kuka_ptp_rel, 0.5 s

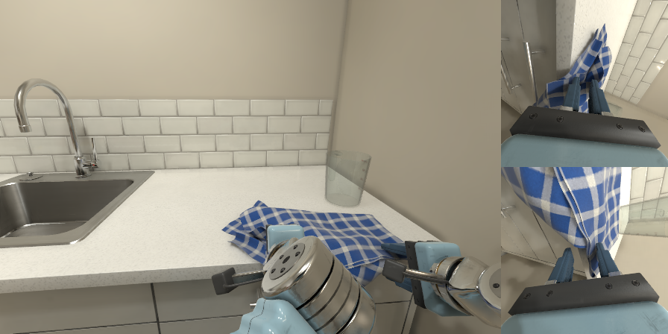R joints -74 40 -13 72 36 33 46, 291 418 900, 6 87 -49, 3 49 87, 44. L joints 43 -71 11 129 -51 66 -41, 56 436 937, 3 88 -46, 2 46 89, 20. Torso joints 251. Camera -21 94 1201, 9 95 -29, 100 -9 0

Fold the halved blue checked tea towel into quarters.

R: PTP_REL {A1 1.25, A2 0.82, A3 0.29, A4 -1.49, A5 0.14, A6 0.90, A7 -0.62}
R: GRIP(43.6)
L: GRIP(20.5)
